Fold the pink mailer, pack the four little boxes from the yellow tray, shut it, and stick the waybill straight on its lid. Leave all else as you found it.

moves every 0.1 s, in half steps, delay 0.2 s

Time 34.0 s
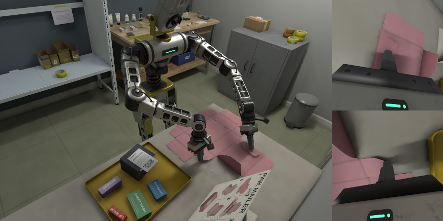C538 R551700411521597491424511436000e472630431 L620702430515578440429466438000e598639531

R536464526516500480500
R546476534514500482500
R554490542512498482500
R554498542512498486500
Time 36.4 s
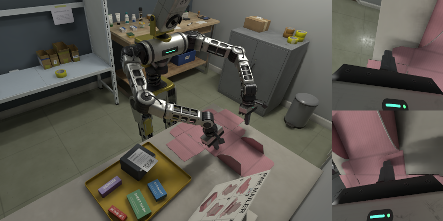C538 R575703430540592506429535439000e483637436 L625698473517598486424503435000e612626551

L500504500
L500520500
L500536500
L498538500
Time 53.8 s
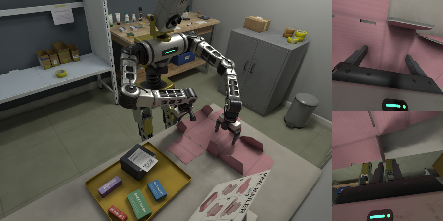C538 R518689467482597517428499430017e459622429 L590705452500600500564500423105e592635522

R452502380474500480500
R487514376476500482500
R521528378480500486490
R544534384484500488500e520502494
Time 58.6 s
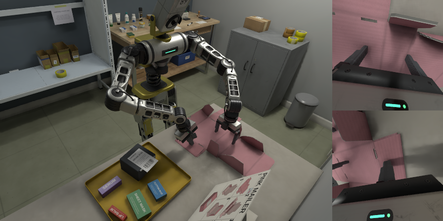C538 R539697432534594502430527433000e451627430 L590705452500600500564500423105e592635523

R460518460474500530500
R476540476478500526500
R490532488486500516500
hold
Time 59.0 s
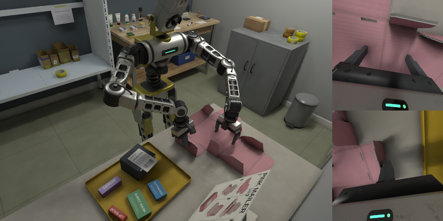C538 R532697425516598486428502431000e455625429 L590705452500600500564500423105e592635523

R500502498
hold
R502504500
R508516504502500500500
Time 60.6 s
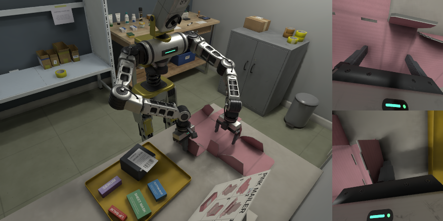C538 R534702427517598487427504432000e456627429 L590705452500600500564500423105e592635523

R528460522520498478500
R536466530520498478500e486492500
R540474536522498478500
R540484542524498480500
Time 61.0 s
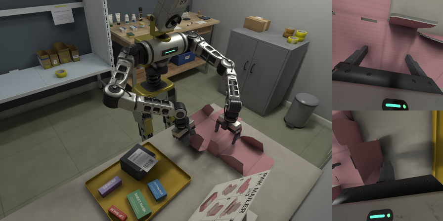C538 R537694430530595500429523433000e450625429 L590705452500600500564500423105e592635523

R530490538524498482500
R520494530518498486500
R510498512512500492500
R472506476508500494500
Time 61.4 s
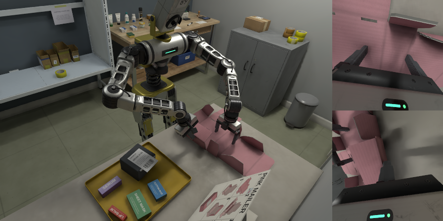C538 R543691438542589515434542437000e450627430 L590705452500600500564500423105e592635523

R428512446
R398508464502498506500
R390504508500494518500
R404498554498494526500
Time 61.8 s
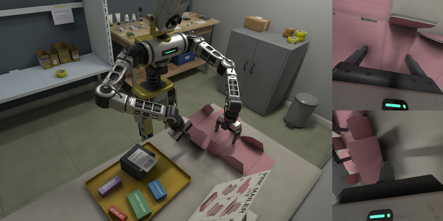C538 R527692432541589519434543438000e438627432 L590705452500600500564500423105e592635523

R422496584498498530514
R452500584504518530506e492488502
R480504572512540526494e514494494
R500506568516550524500
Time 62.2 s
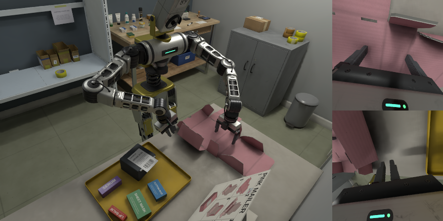C538 R513692446525595518426531441014e429624435 L590705452500600500564500423105e592635523

R508508572518552524504
R510510574516552524500
R512510574516552524500
R518508570516552522500
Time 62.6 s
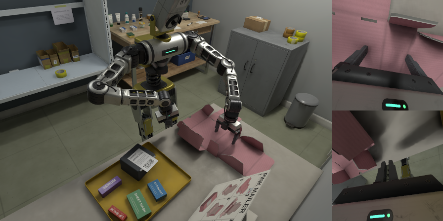C538 R514693464514597522403519482008e437626432 L590705452500600500564500423105e592635523

R524504566516554520512
R534500560516556510500
R544498552516556498509
R552498542514558492500e524518500
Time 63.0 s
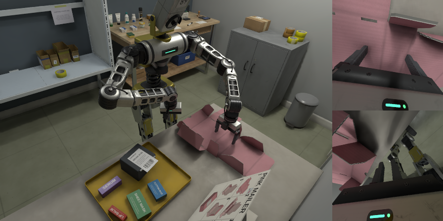C538 R520694478514595527403508523029e448630431 L590705452500600500564500423105e592635523

R558498536514558490510
R562496532514558490500
R564492532512554490521
R580492532504536488500
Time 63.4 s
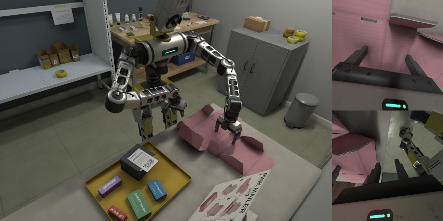C538 R532693487533591526422510562054e454635431 L590705452500600500564500423105e592635523

R596492530494518488515
R592492524490508488500
R574494516490502490500
R542498506
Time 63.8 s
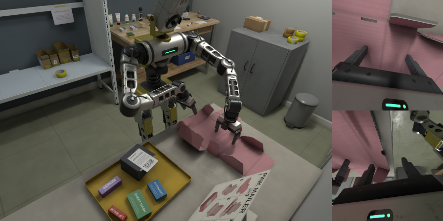C538 R549691493543588519432517571075e472641434 L590705452500600500564500423105e592635523

R514498500
Re500494498
hold
hold
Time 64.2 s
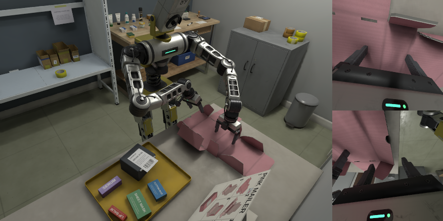C538 R554691494545588517432521571075e477642435 L590705452500600500564500423105e592635523

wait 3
R500502498
hold
hold
R508524494496500496500
R514544490494500494500
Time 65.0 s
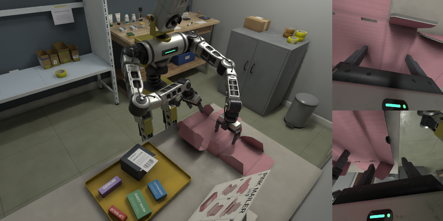C538 R554691494545588517432521571075e477641435 L590705452500600500564500423105e592635523

R516548488494500494500
R518540488492500492495
R522518482488500490500
R526490472486500486500
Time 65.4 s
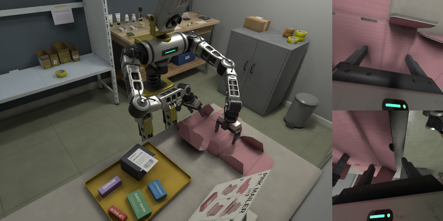C538 R558700492550586511434529569070e476646437 L590705452500600500564500423105e592635523

R526474472486500486500
R524468472486500486489
R522474476488500490500
R520486478492502494480
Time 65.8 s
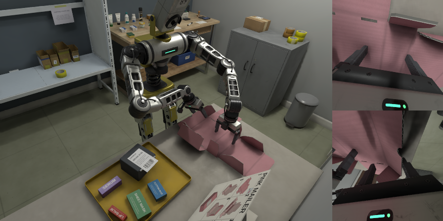C538 R562695487558581504437542565061e477645437 L590705452500600500564500423105e592635522

R514498486498502500500
R506506492508500506477e506486496
R502508496520500518500e508480494
R502506494528502526481e510478494
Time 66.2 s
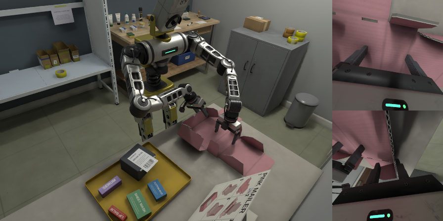C538 R563695486556583506436538567019e478644436 L590705452500600500564500423105e592635522

R500506496528500528500
R504502492526500524500 L500512502500500500503
R504504494524500524500 L506480508500494502503
R504504494520500520500 L516448514498488502486
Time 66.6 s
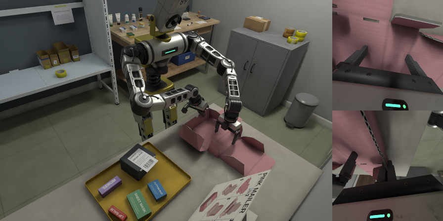C538 R564695486541589521432514572003e480640436 L590705452500600500564500423108e592635523

R504508494514500514500 L540442518494490504500
R504512494510500510500 L550466520494496506500
R502516496 L536488514496500506500
R500520498
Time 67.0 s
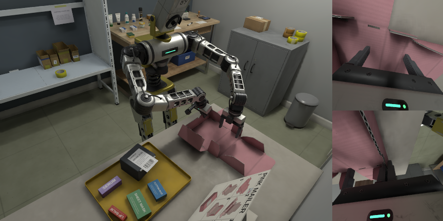C538 R565695484530590532431498572003e483640436 L598695457497600496569500428094e599631529

L502502498
L502504498
hold
hold
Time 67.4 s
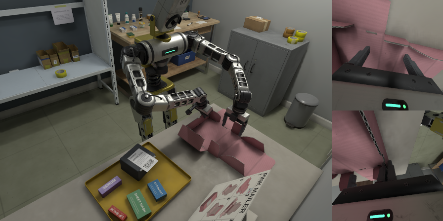C538 R565695484531590532431498572003e483640437 L598695457496600496569500427094e600631530

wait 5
L518510514
L536514530
L542516534
L532512526502500498500
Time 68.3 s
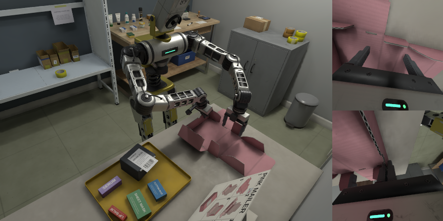C538 R565695484531590532431498572003e483640436 L602697460496600496569500427094e602631533

L514506520
L496496516502500498500
L490488512502498498500
L486484512
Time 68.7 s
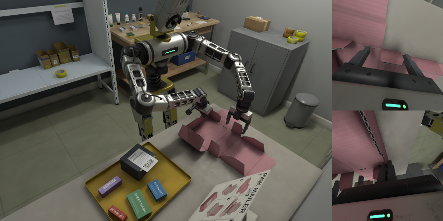C538 R565695484531590532431498572003e483640436 L605697465498600497569499427094e605631538

L484484516
L480484520
L476482524
L474482526
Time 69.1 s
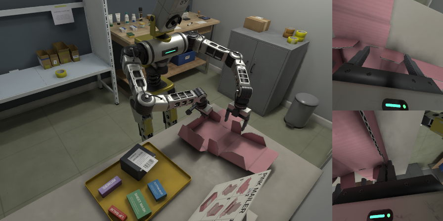C538 R565695484530590532431498572003e483640436 L603693467499600496570498428095e608629541

L472488528
L472494528
L472500528502502506500
L472506530500502510500
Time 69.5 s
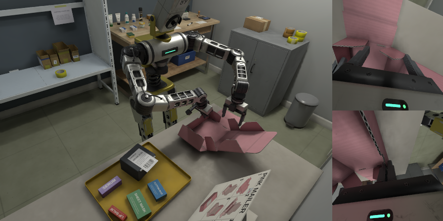C538 R565695484531590532431498572003e483640436 L598689472499600496569497428095e610628545

L472510530498500510500
L476512528498500510485
L482514522502502514500
L488516516504502516481
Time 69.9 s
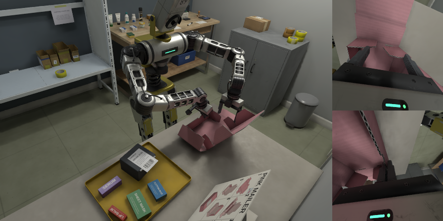C538 R565695484531590532431498572003e483640437 L593688478495599491569497428089e613628552

L490516512
L492518512e502500506
L494522508502500500500
R500518498502500502522 L498524506
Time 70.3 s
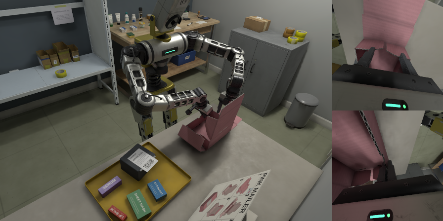C538 R565695484531590532431498572003e483640437 L590690480489599491569501427070e613629555

R500512498
R500490500 L498522504504500502503
R480454486500500500500 L498522504504500502503
R460432468498498500500
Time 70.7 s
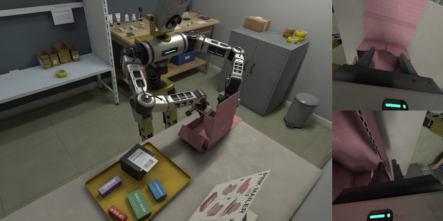C538 R565696484530590533431497572025e483640436 L590690480490599490569500427069e614629556

R438434458492488492500 L498524504506500502497
R426450456486476484500
R418472456480464478505
R414488458476456476504
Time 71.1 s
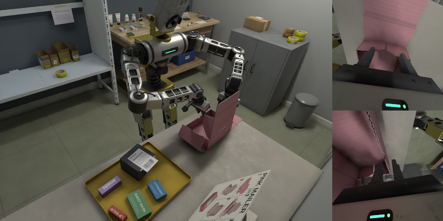C538 R552682476533590530425506566025e468633431 L590690480490599490569499427069e614629555

R412496456474454474500
R412496456474454472500
R412496456474456472500
R418496456474456472507
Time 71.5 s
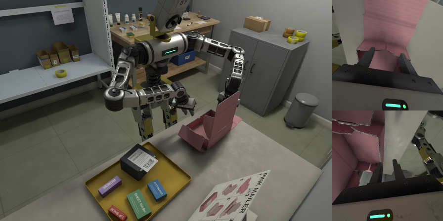C538 R533680467542587525412533534029e441629432 L590690480490599490569499427069e614629555

R432502446474454472500
R450508436474454474522
R472514426474454474500
R492518420472454472514
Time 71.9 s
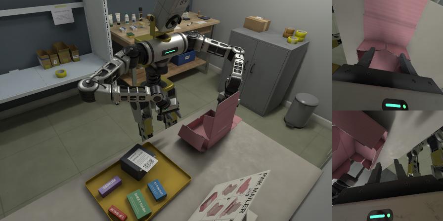C538 R519680457551582524415553502049e418624441 L590690480490599490569499427069e614629555

R504522416472454472500
R514524414474456472506e522508486
R532526418480464478500e546520474
R552524424484476486500
